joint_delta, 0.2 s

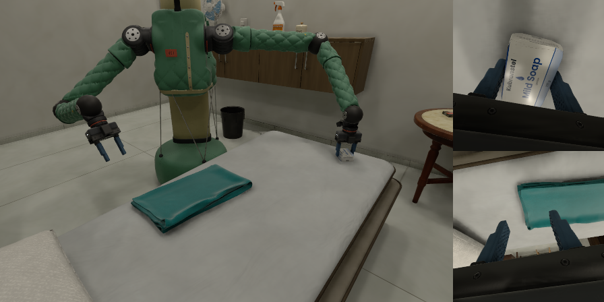R joints 32 45 -37 112 59 -74 -6, 754 -203 182, 35 42 -84, -77 64 0, 58. L joints 44 89 -80 86 91 -54 -8, 516 845 23, 0 0 -100, 9 100 0, 61. Torso joints 375. Camera 1639 200 614, -90 3 -44, 4 100 -2

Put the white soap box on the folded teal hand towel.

L504506506507500490501497
